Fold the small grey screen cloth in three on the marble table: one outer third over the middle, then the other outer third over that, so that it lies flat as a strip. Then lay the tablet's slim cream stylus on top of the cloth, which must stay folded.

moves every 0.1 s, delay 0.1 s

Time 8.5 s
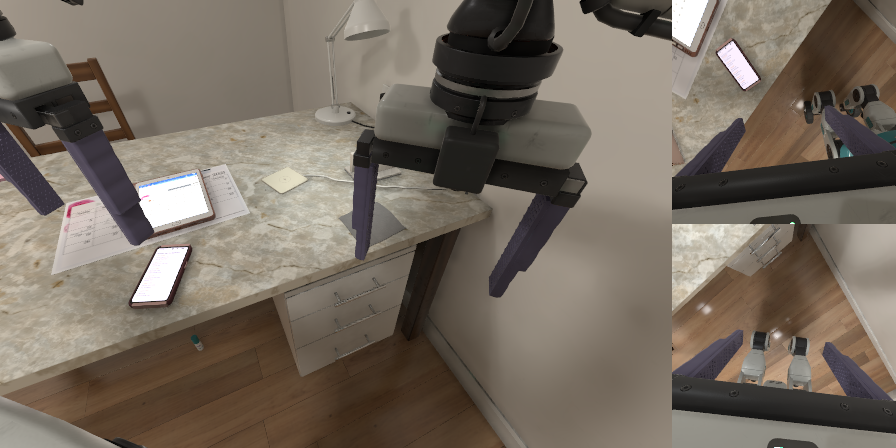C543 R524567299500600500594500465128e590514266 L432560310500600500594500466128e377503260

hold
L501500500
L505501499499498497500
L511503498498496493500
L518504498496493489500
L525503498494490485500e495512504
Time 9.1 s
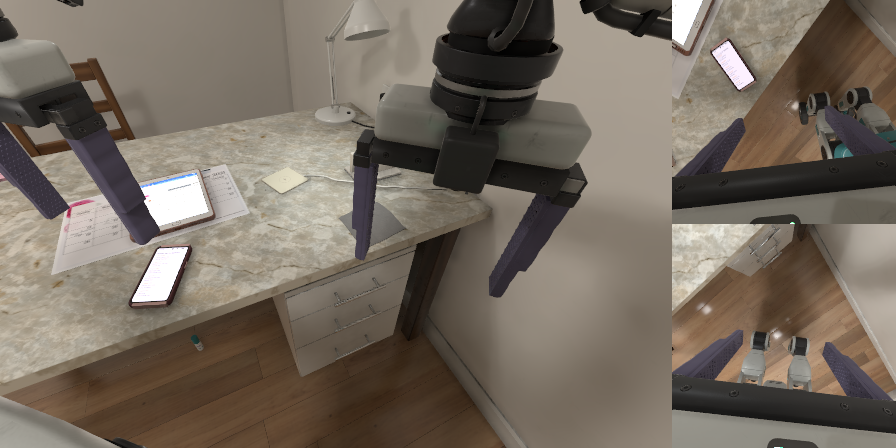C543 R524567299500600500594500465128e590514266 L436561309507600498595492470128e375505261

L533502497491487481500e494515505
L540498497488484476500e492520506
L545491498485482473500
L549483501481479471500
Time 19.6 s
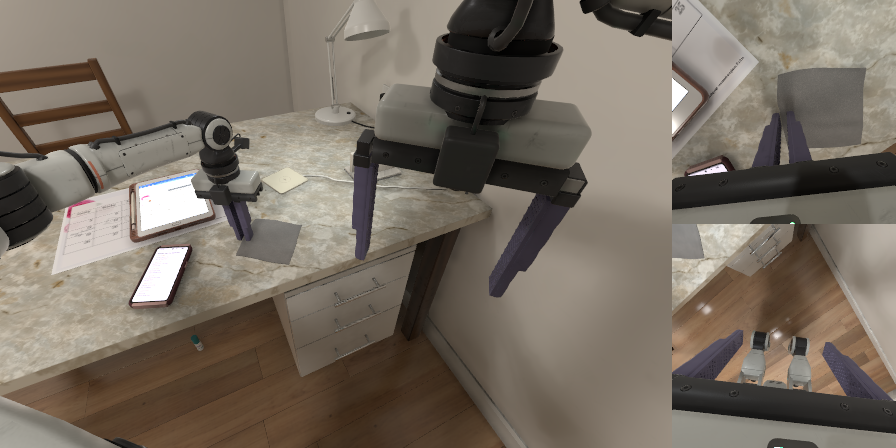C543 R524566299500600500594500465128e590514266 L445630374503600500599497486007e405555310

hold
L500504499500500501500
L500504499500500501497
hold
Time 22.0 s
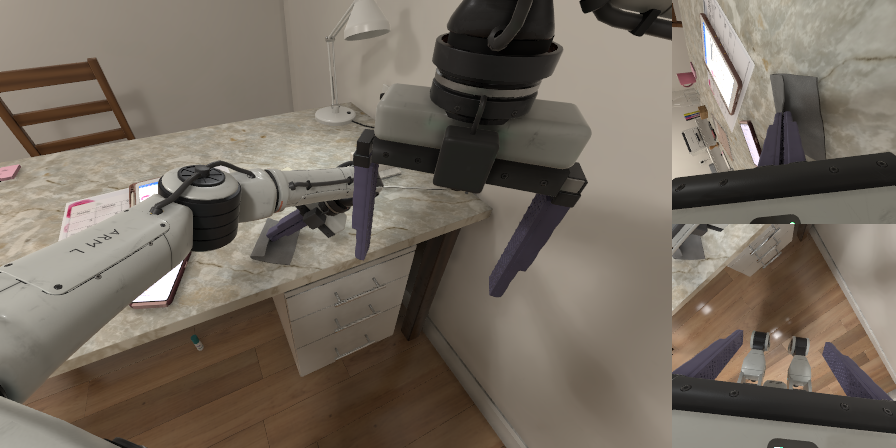C543 R524566299500600500594500465128e590514266 L462626372424564511563577490002e460560316

hold
hold
L504502500501500503500
L508502500502500505511
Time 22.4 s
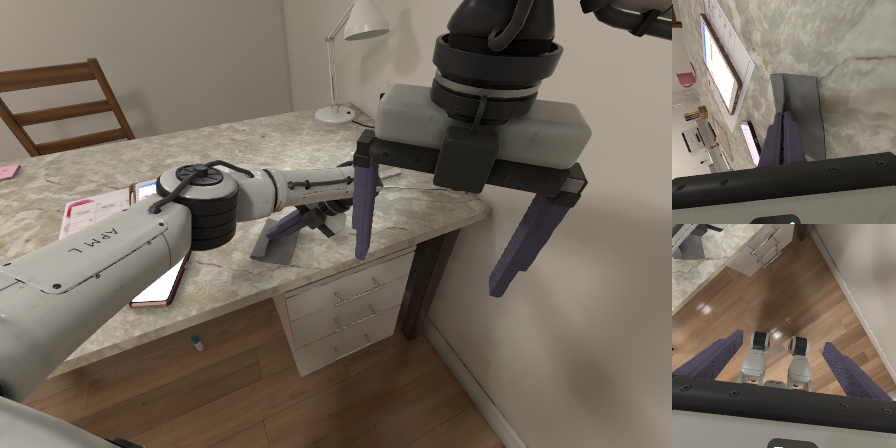C543 R524567299500600500594500465128e590514266 L462626372424564511563577490002e461560316

L507501500501500504500
hold
hold
hold
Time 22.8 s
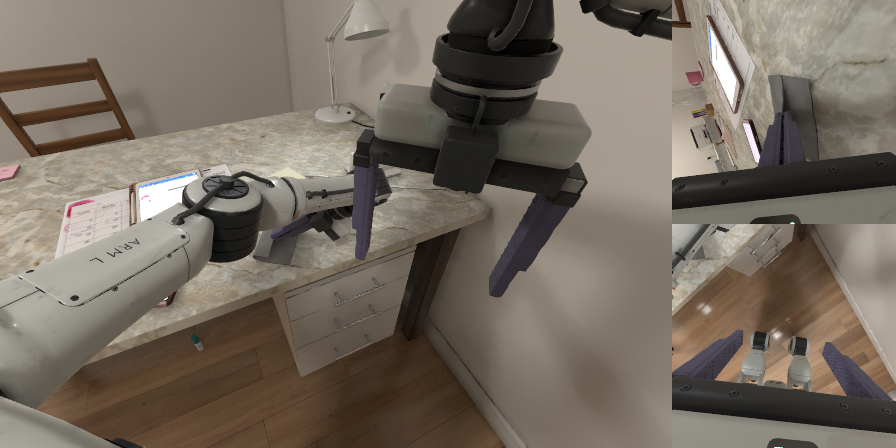C543 R524567299500600500594500465128e590514266 L464626372421560512560580491013e466561314

hold
hold
hold
L509493500500500499500
L517487500500500496506
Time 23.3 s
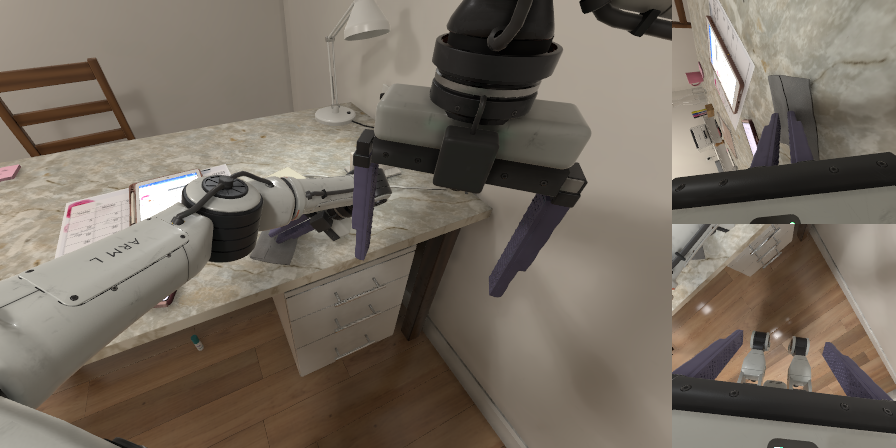C543 R524567299500600500594500466128e590514266 L465625372421561512560580491013e467561314

L515489500499500490500
L508495501497500485500e472482512
L504498502497500482500
L505498502497500481500
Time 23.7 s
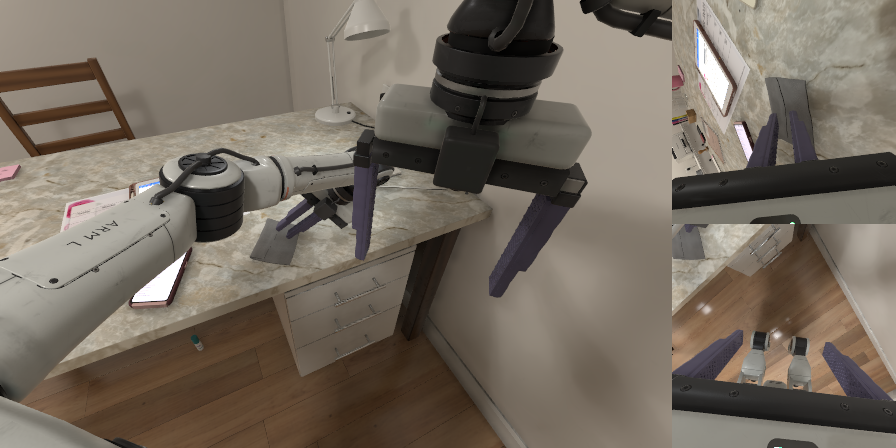C543 R524567299500600500594500465128e590514266 L470622372435576510575566489019e458554318

L505498503497500481500
L505498503497500482500
L505498503497500482500
L505499503497500482500
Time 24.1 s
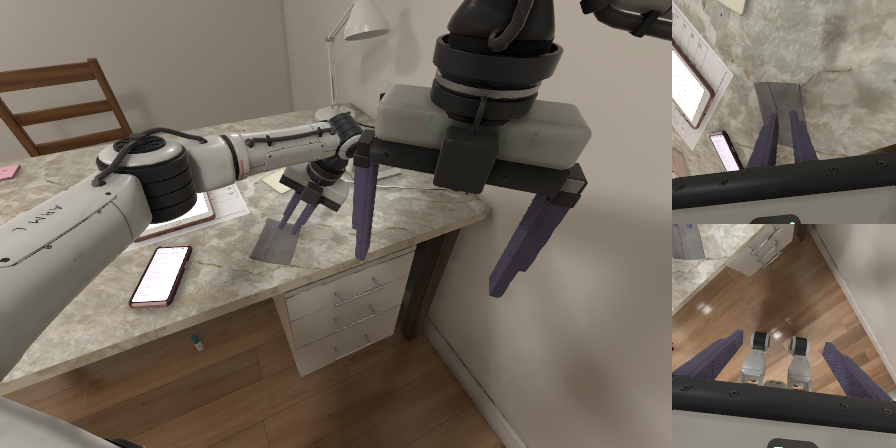C543 R524567299500600500594500465128e590514266 L472621373459591507590542486019e443552320

L505499503497500481500
L505499503497500481500
L505499503497500482500
L505498503497500483500
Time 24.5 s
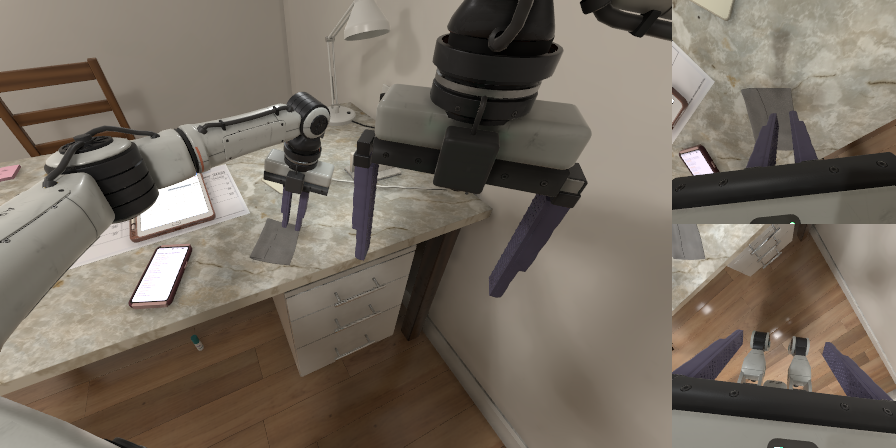C543 R524567299500600500594500465128e590514266 L475621375486599502598514485019e431552319

L503499502498500490500
hold
hold
hold
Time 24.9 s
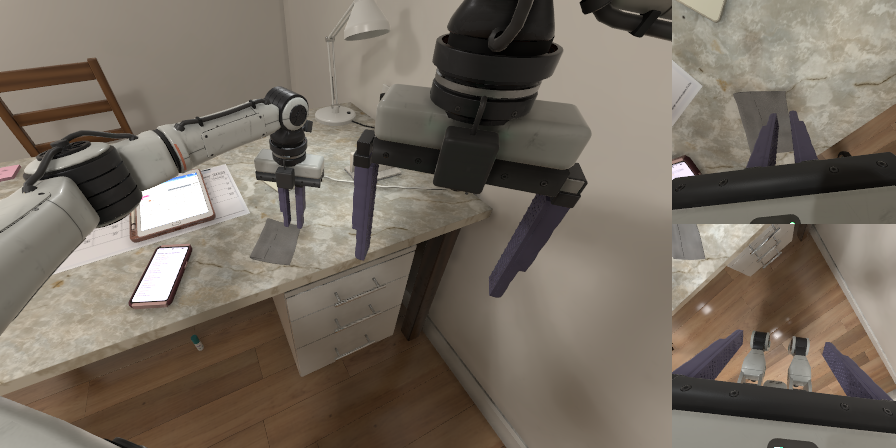C543 R524567299500600500594500465128e590514266 L475620375495600501599505485019e428553319

L499508491500499499500
L500517483500498498500
L499519485500498499500e487507496
L500515491
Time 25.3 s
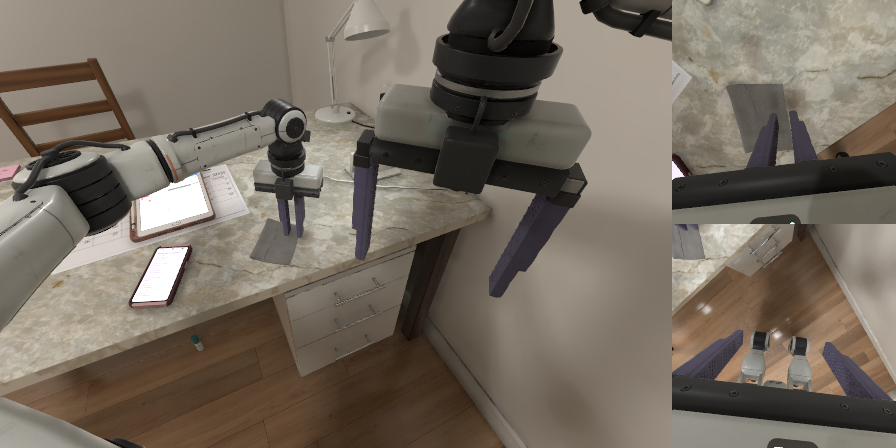C543 R524567299500600500594500465128e590514266 L475626370497600501599504487019e424556317

L500512496
L499509498
L500505500
hold
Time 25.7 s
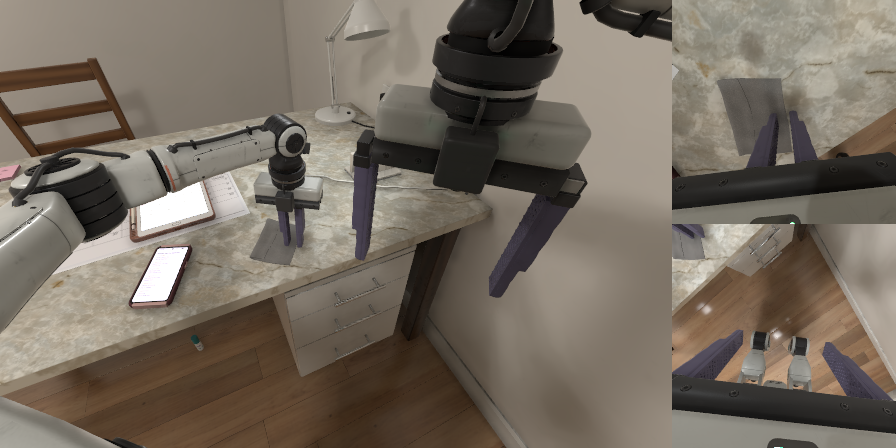C543 R524567299500600500594500465128e590514266 L475630369497600501599504487019e423557317

L500500500
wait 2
L500501500
L500503500
L500504500
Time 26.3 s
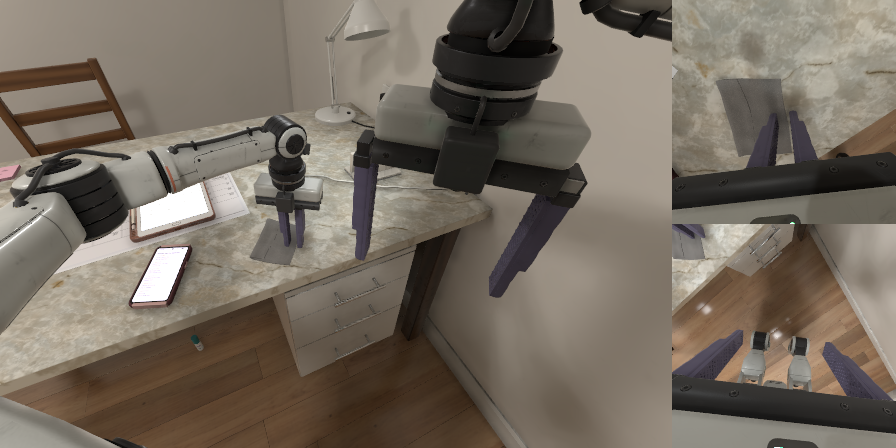C543 R524567299500600500594500465128e590514266 L475630369497600501599504487019e423558317

L500504500500500500497
L500505500
hold
L500504500
L500504500500500499497
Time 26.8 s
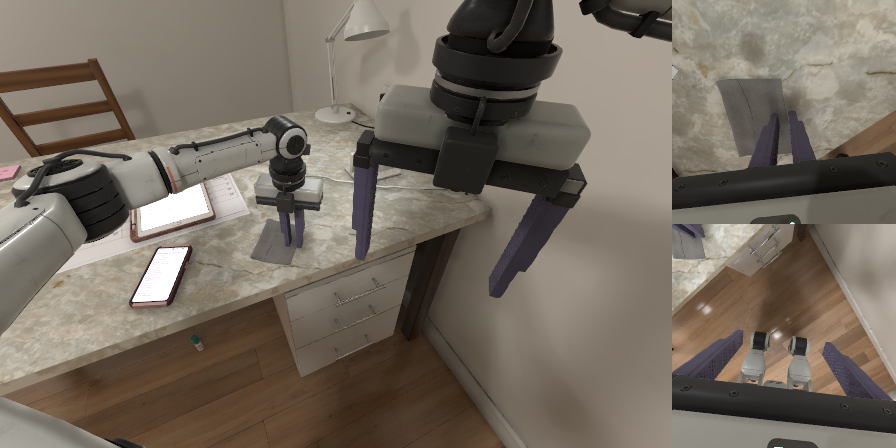C543 R524567299500600500594500465128e590514266 L475630369496600501599504487016e424558317

hold
L500504499499500500497
hold
L500504499500500500497
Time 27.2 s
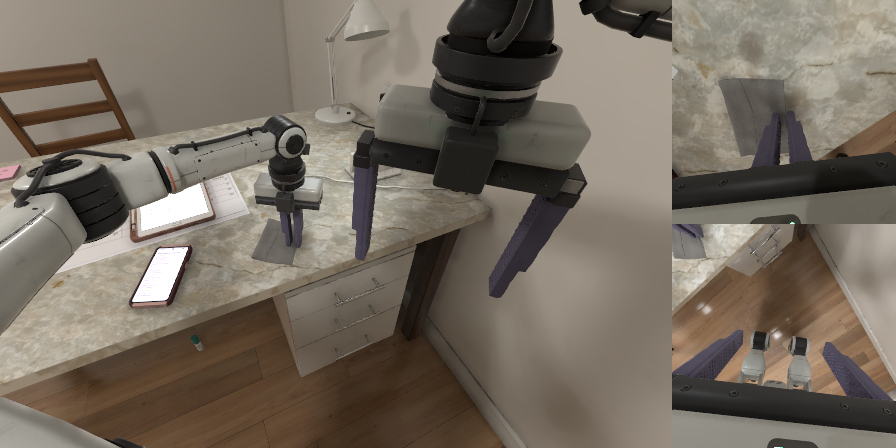C543 R524567299500600500594500465128e590514266 L475630369496600501599504488011e424558317

hold
L500504499500500500497
hold
hold
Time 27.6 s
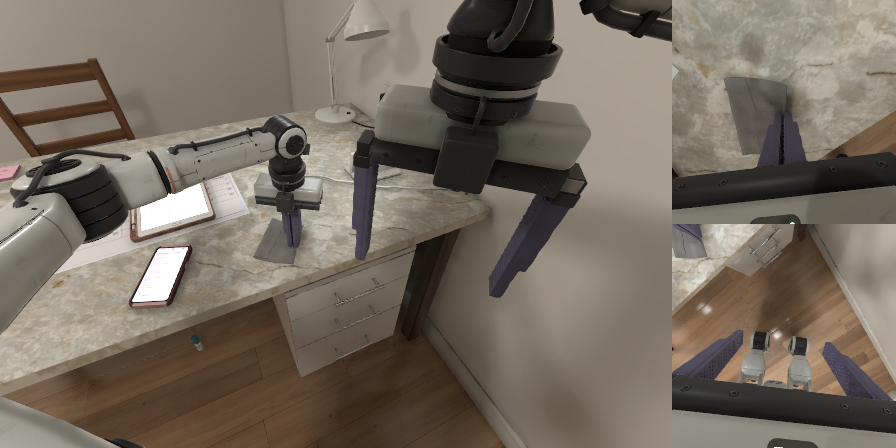C543 R524567299500600500594500465128e590514266 L475630369496600501599504488003e423558317

hold
L499497500498500495500
L497494500497501490507
L495491500497501486500
L494490500498501484500
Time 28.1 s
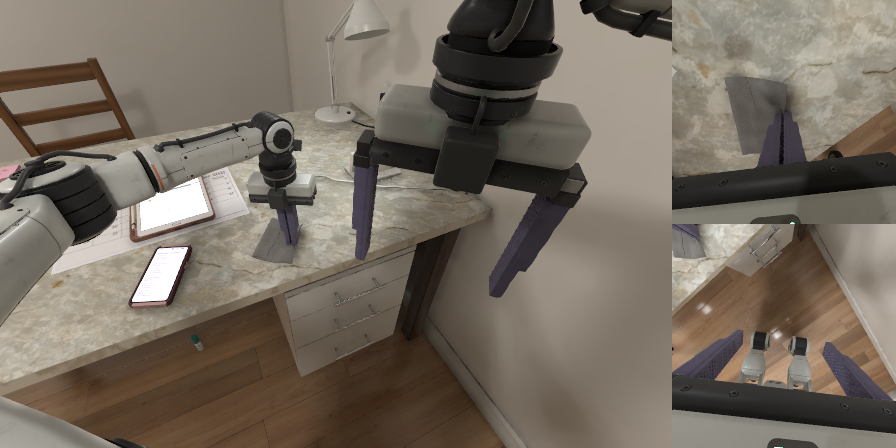C543 R524567299500600500594500465128e590514266 L474628369509600498599491487003e417558315

L492490501498501483500
L490491502497501482500
L488493502497500482500
L487495502497500482500
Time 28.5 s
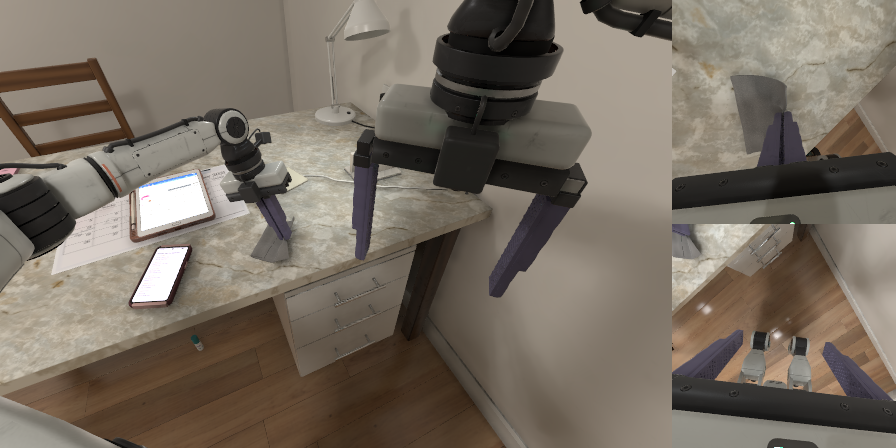C543 R524567299500600500594500465128e590514266 L470624370535593494592464487003e406560310

L487497503497501482500
L487499502497501482500
L487502502497501483500
L487504502497501483500
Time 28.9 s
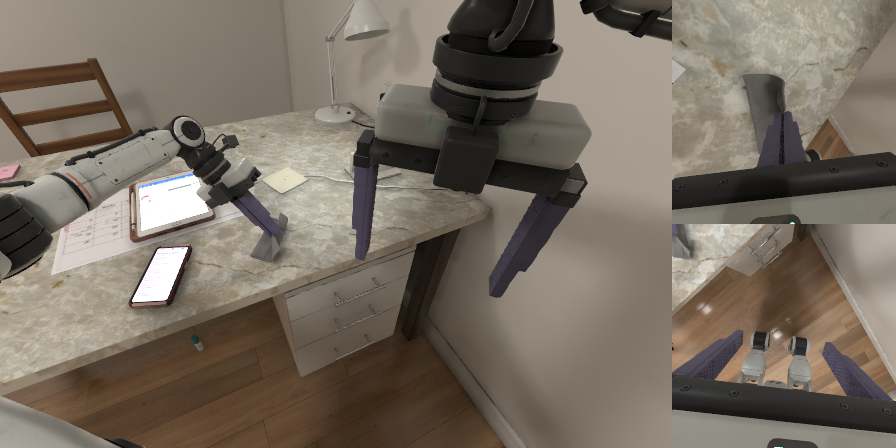C543 R524567299500600500594500465128e590514266 L464623371559580490579440488003e402563306

L488505502497501482500
L489505502498501483500
L494504501499500490500
hold
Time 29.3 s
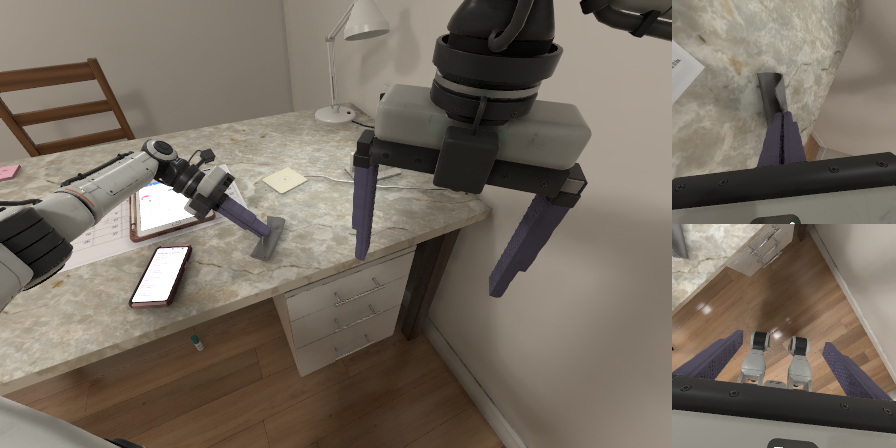C543 R524567299500600500594500465128e590514266 L459625371576563487563423490003e406568307

L500500500
hold
hold
hold
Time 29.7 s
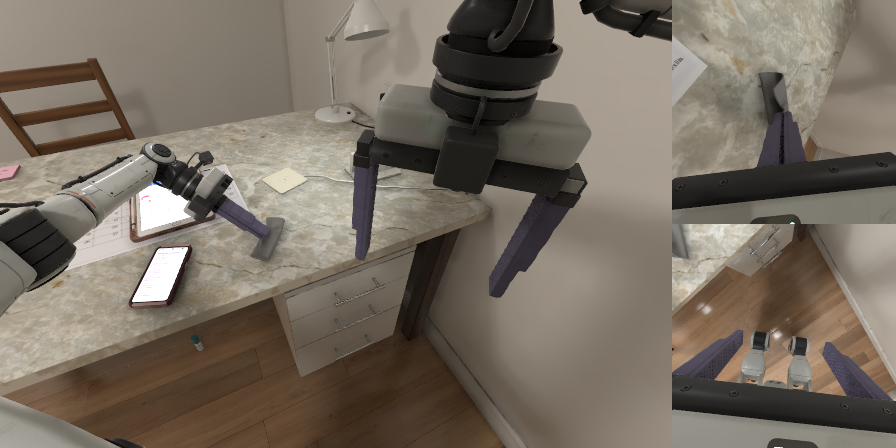C543 R524567299500600500594500465128e590514266 L459625371576564487563423489003e406568307

hold
hold
L496501502500501499500
L492502503500502498500
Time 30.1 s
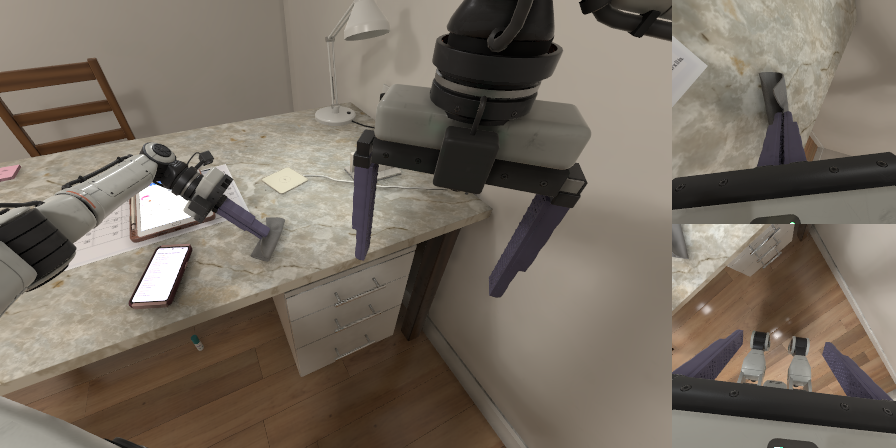C543 R524567299500600500594500465128e590514266 L459625372576563486562423489003e408568307

L490503504500502497500
L491502504500501497510
L495501501
L499500500
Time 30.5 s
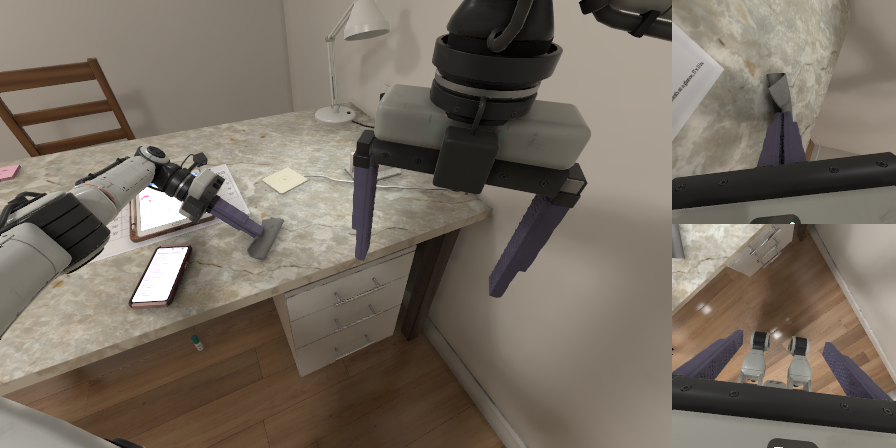C543 R524567299500600500594500465128e590514266 L455626373579560485559420488003e416566312

hold
hold
hold
hold
hold
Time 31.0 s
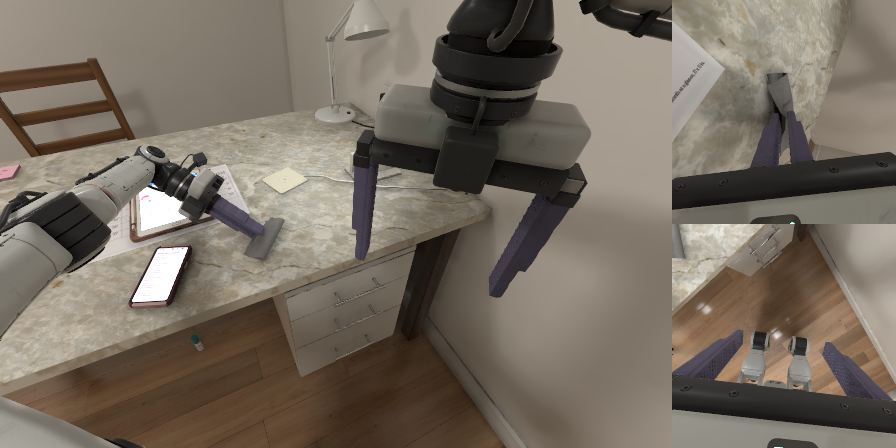C543 R524567299500600500594500465128e590514266 L455626373578560485559420488013e416566312

L489492503e520484512
L484487503500499501500e527480516
L493491500e514488509
Le503497503
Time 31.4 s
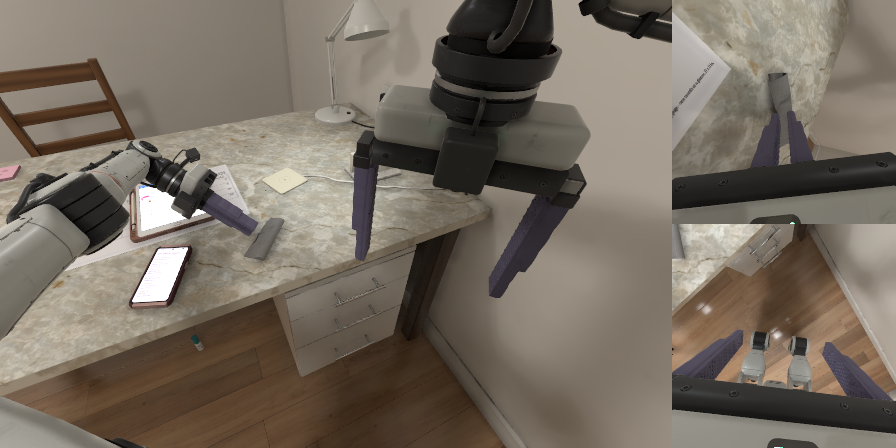C543 R524567299500600500594500465128e590514266 L451623374578561486560421489013e423561316

hold
hold
L499500500500500500496
L496501505501498500500e475508489
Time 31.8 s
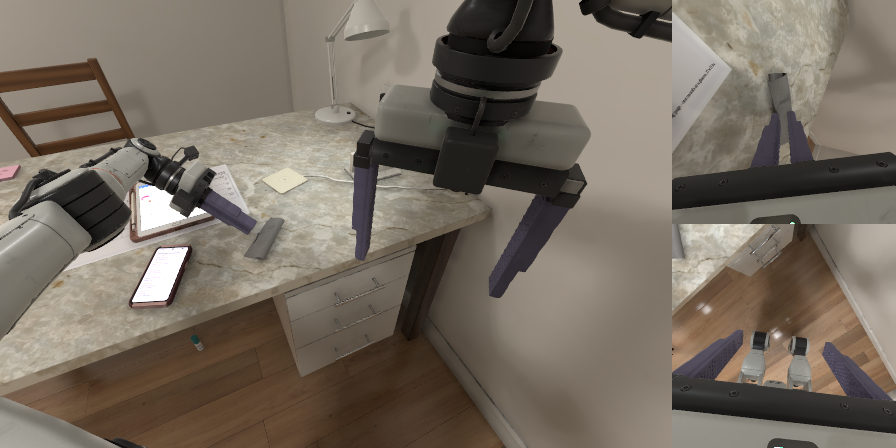C543 R524567299500600500594500465128e590514266 L451622374578561485560421488013e422561316

L494499506502495501496e453515480
L496492499502495501500e448514472
L496487499503494500497
L497490500502494500500
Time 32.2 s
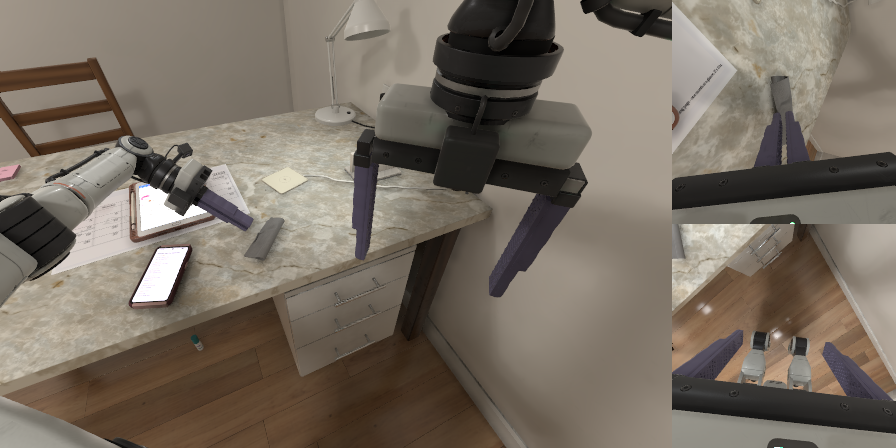C543 R524567299500600500594500465128e590514266 L449620375578563493562422490007e403566306

L496492502502495501500
L488487505504492502500
L478479509506487502500
L472478511507484502500
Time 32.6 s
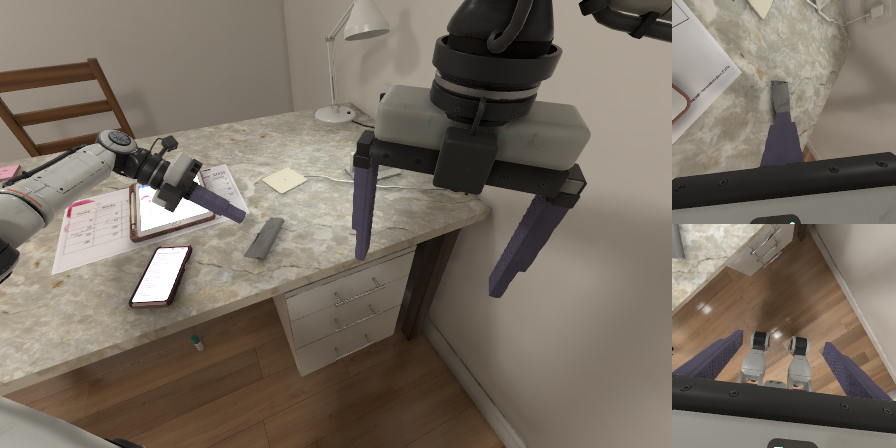C543 R524567299500600500594500465128e590514266 L444614377576565507565425495000e391563297

L473481512508483503500
L473483512507484503500
L470483512507484503500
L467483514507484503500
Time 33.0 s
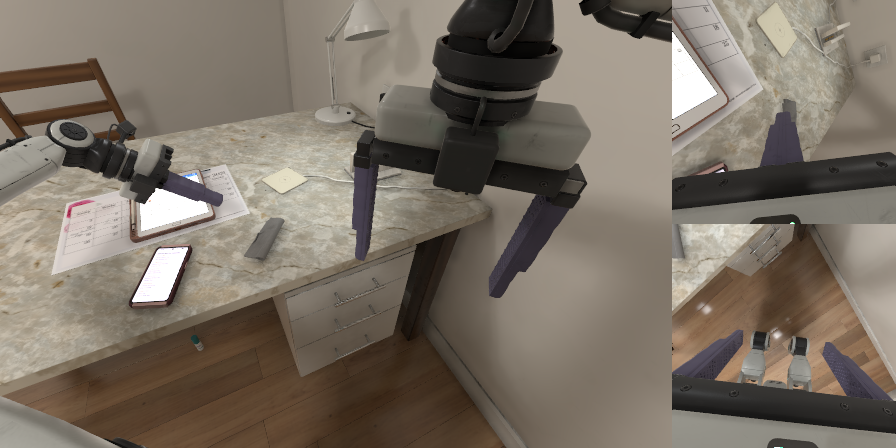C543 R524567299500600500594500465128e590514266 L431606382567566533569428504000e379556285

L465482515507484503500
L464482516507484503500
L464482516508483504500
L464483516508483504500
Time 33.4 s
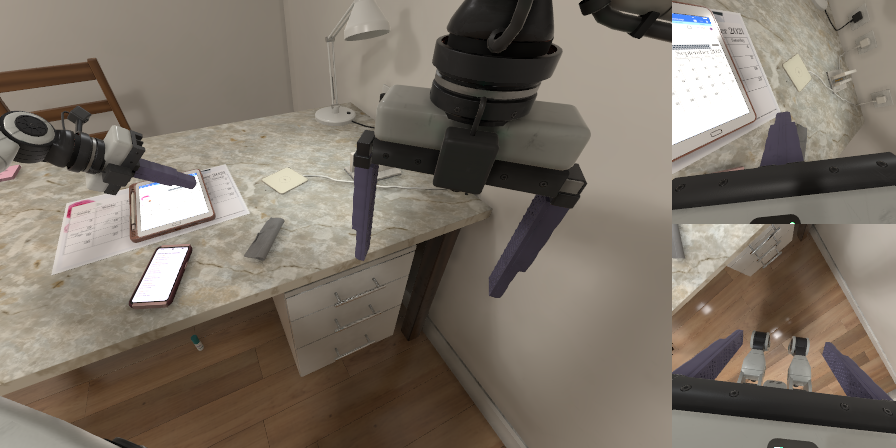C543 R524567299500600500594500465128e590514266 L415598389552565556571431514000e372546277

L464484516507484503500
L462486517507485503500
L461487517506485503500
L458488519505487503500
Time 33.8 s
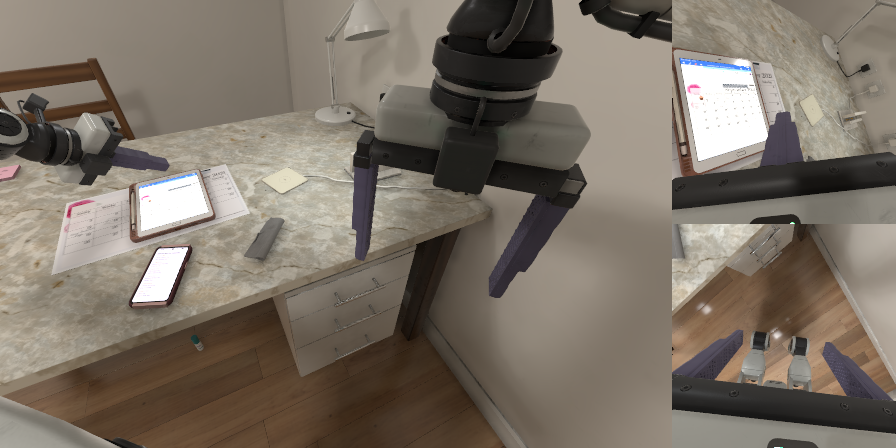C543 R524567299500600500594500465128e590514266 L399592397534560572570432523000e371540274

L454488521504490502500
L453491522504492502500
L453492523504492502500
L453493524504491502500
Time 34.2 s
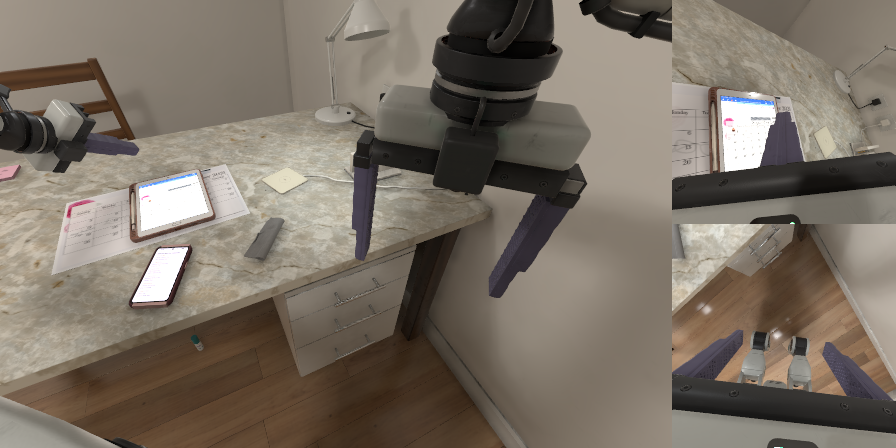C543 R524567299500600500594500465128e590514266 L378587406522556580568433529000e373546278

L452494523504491502500
L457495521503492502500
L464496518502493502500
L477497512
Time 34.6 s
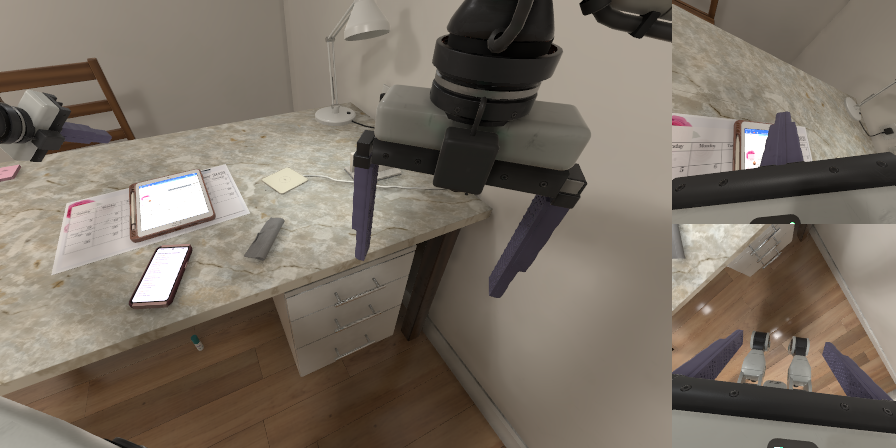C543 R524567299500600500594500465128e590514266 L359585415512553584566433533000e381553289

L491499505501498501500
hold
hold
hold
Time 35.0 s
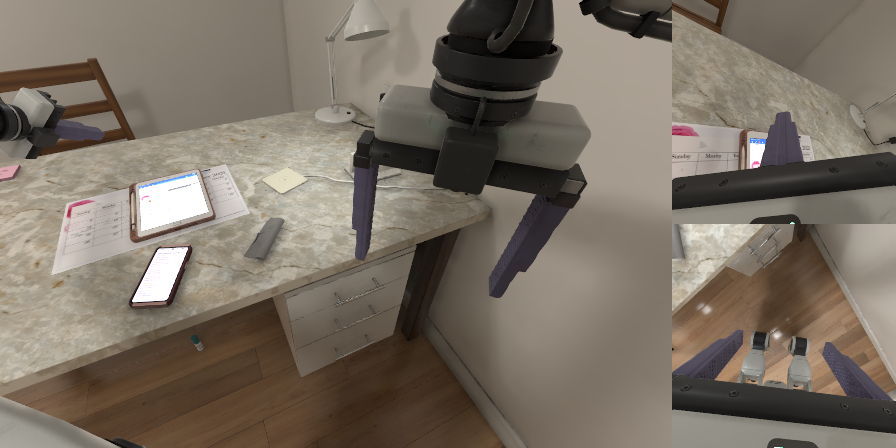C543 R524567299500600500594500465128e590514266 L357584416510553585566433534000e382553291

R500503500 L500502500
R500508500e500508500 L500507500e499506499
R500515500e500516500 L500514500e499514499
R500520500e500520500 L500521500e499520499
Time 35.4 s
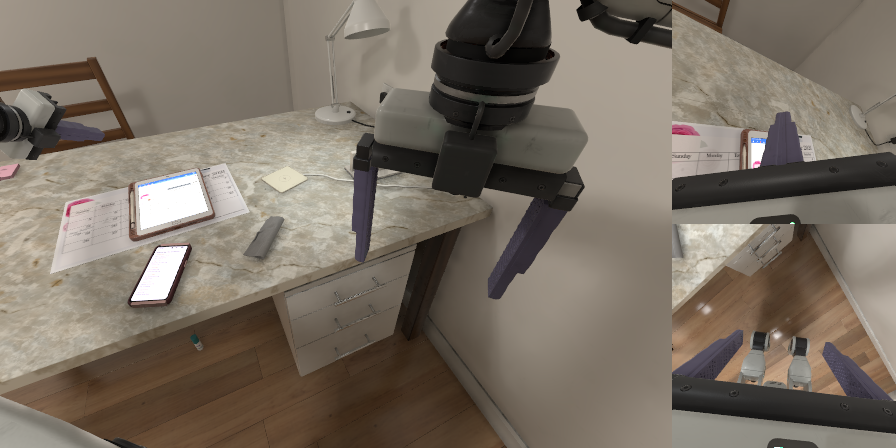C543 R524567299500600500594500465128e590515266 L357585416509553585566433534000e382553291

R500525500e501522500 L500526500e500522500
R500525500e501523500 L500525500e501522500
R500522500e500521500 L501521500e500521500
R500519500e500520500 L500519500e500520500
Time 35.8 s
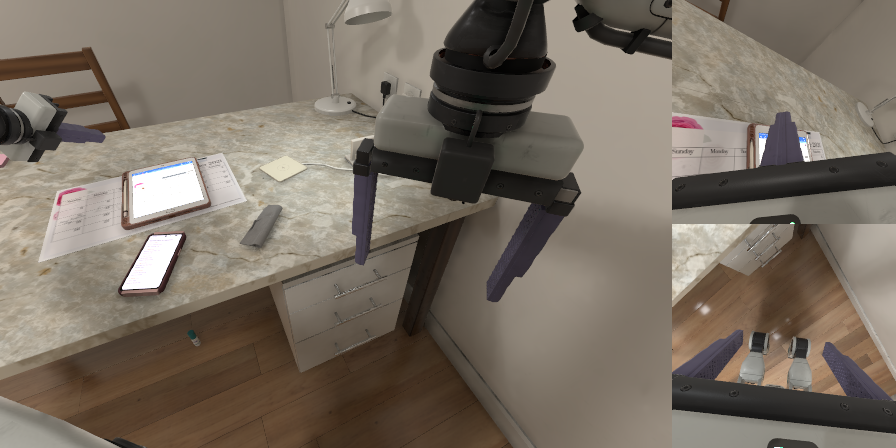C543 R524569299500600500594500465128e590515266 L357586416510552585566433534000e382553291

R500519500e500520500 L500519500e500520500
R500519500e500520500 L501520500e500520500
R500518500e500519500 L500519500e500519500
R500519500e500519500 L500519500e500519500
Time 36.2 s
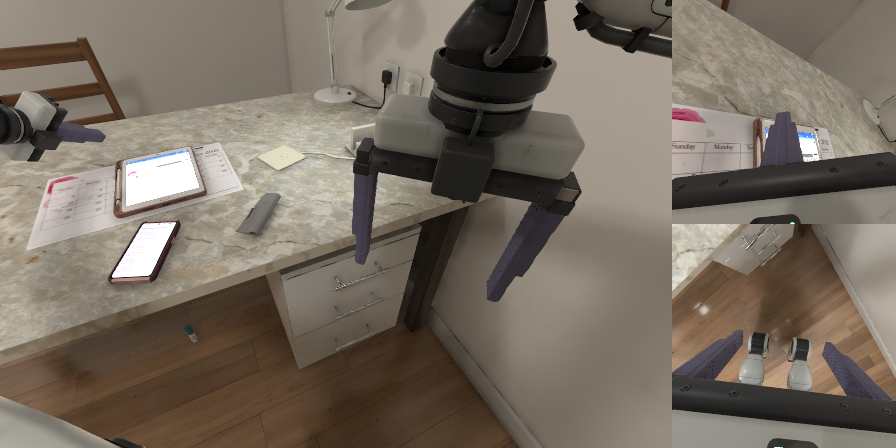C543 R524568299500600500594500465128e590515266 L357586416510552585566433534000e382553291

R500520500e500519500 L500520500e500519500
R500518500e500518500 L500518500e500519500
R500516500e499517500 L500516500e500518500
R500512500e499515499 L500512500e499516500
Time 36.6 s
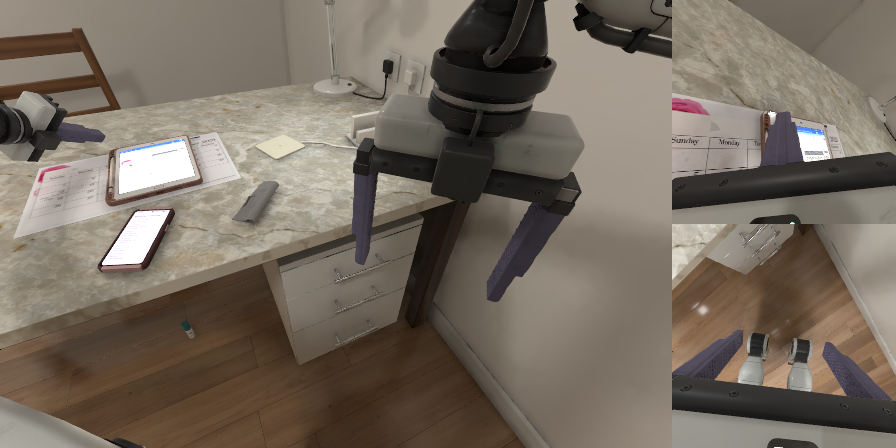C543 R524568299500600500594500465128e590515266 L357586416510552585566433534000e382553291

R500506500 L500506500
hold
hold
hold
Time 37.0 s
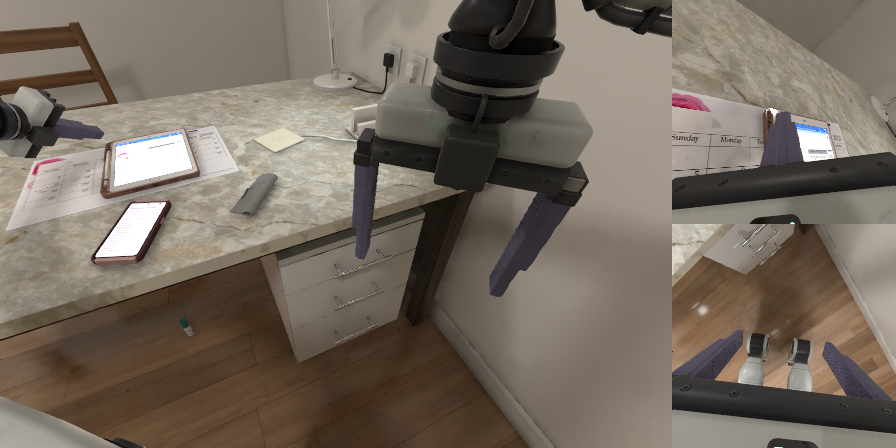C543 R524567299500600500594500466128e590514266 L357584416510552585566433534000e382553291

hold
L501510498
L502519497500499500500
L500518498
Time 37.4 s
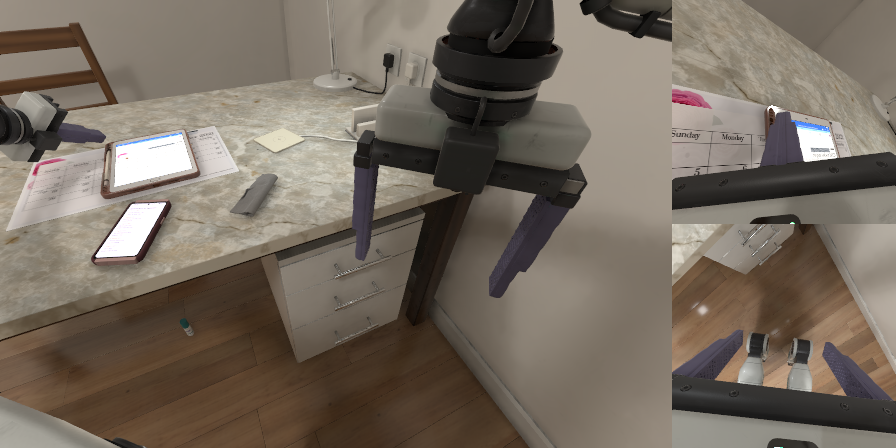C543 R524567299500600500594500465128e590514266 L358589416509553585566433535000e381554289

R500500500 L500511500
L500507500
L500506500
L500504500
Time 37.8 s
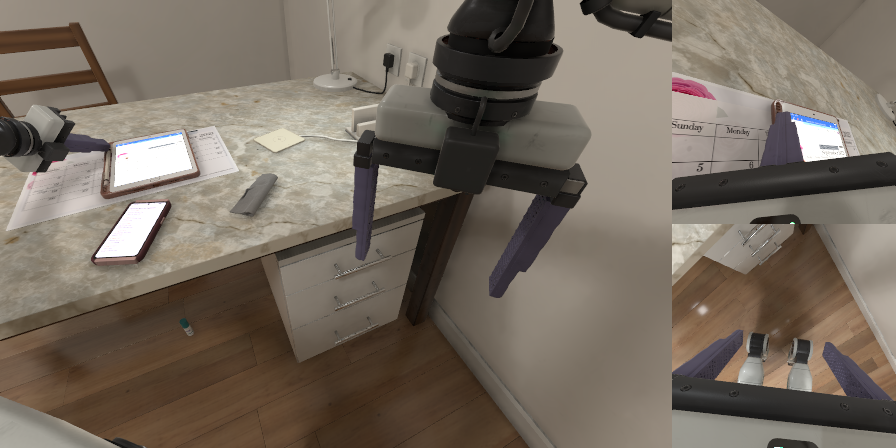C543 R524567299500600500594500465128e590514266 L358592416509552585566433535000e381556289

hold
hold
L500503500
hold
L500504500
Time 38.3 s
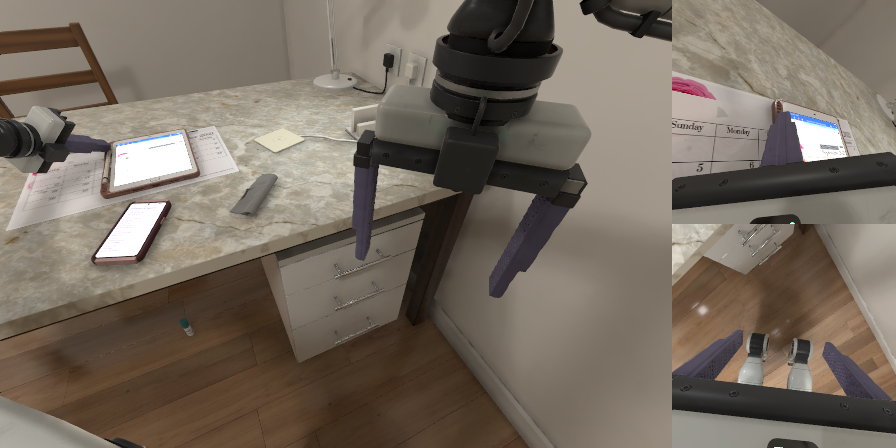C543 R524567299500600500594500465128e590514266 L358592416509552585566433534000e381556290

hold
hold
L500500500
L500496500
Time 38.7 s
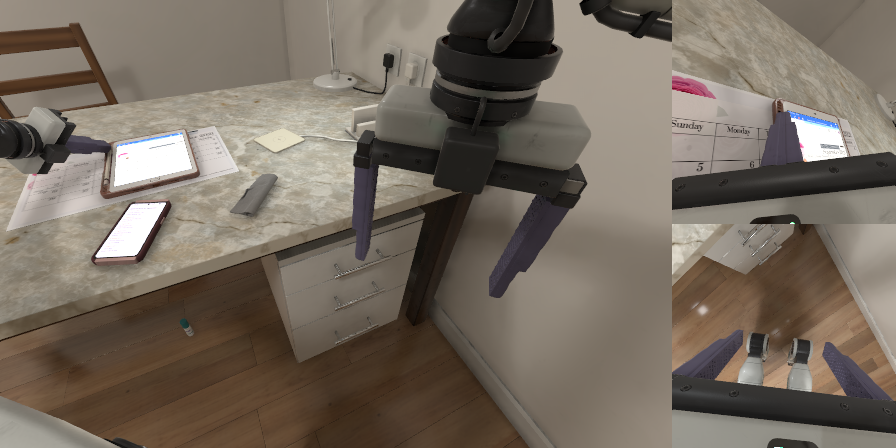C543 R524567299500600500594500465128e590514266 L358592416509552585566433534000e381556289

L500492501
L499489502
L499494502
hold
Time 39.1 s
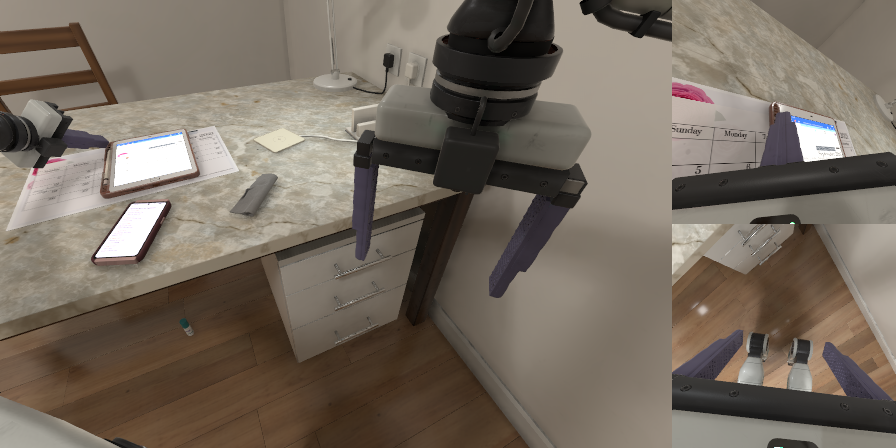C543 R524567299500600500594500465128e590514266 L358589416509553585566433535000e382555290

hold
hold
L500503500
L500507501
L500508501
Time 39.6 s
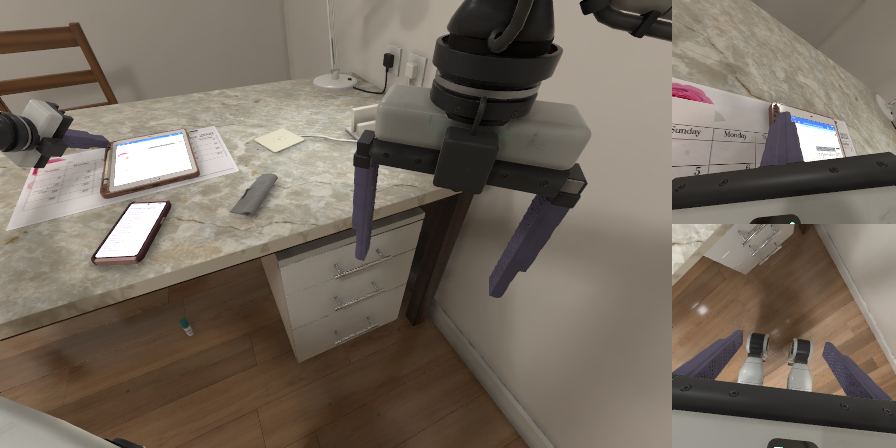C543 R524567299500600500594500465128e590514266 L358591416509553585566433535000e382555291

L500506501
L500504500
L500503500
hold
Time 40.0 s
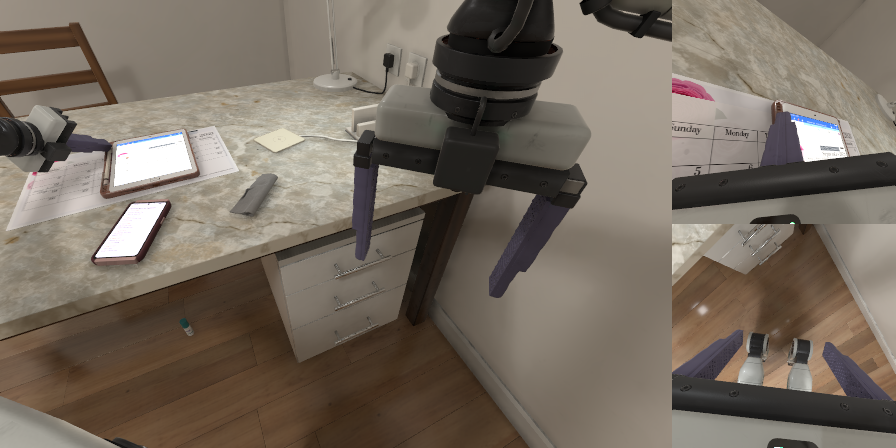C543 R524567299500600500594500465128e590514266 L357592417509552585566433534000e383556291

hold
L501502500
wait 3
L500503500
L500504500
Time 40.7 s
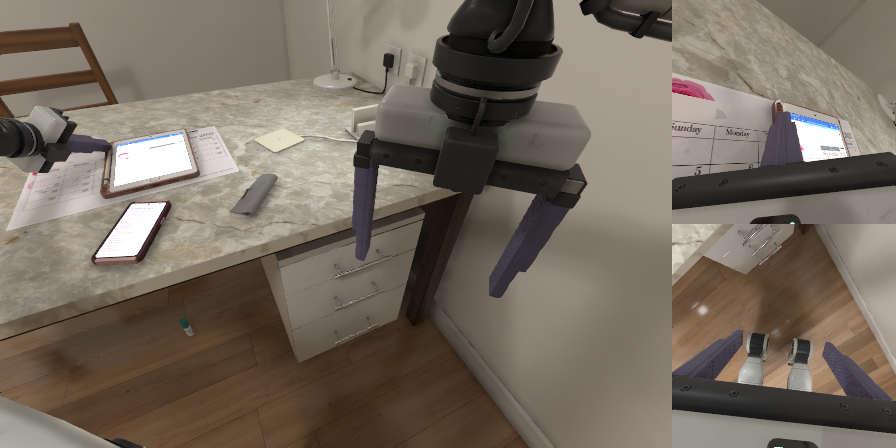C543 R524567299500600500594500465128e590514266 L357592417509552585566433534000e383556291

L501504500
hold
hold
L501505500
L501506500
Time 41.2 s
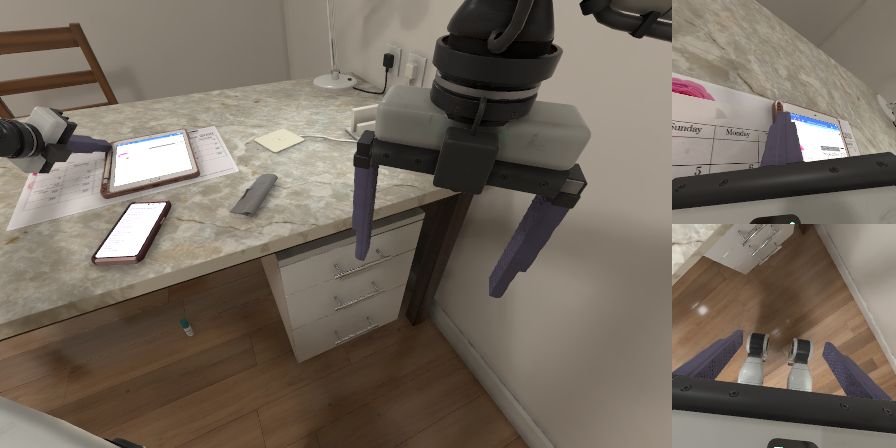C543 R524567299500600500594500465128e590514266 L357593417509552585566433534000e382556291

hold
hold
L500501500
L500497499
L500494499
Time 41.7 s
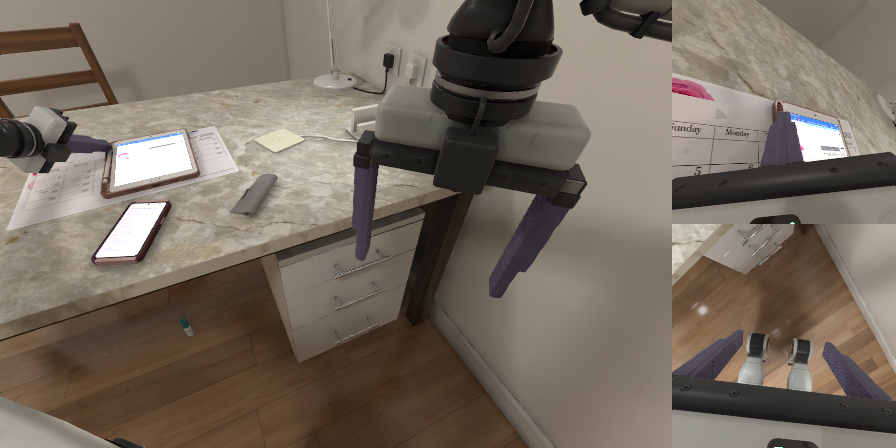C543 R524567299500600500594500465128e590514266 L358592416509552585566433535000e383556291

L500494498
hold
hold
hold
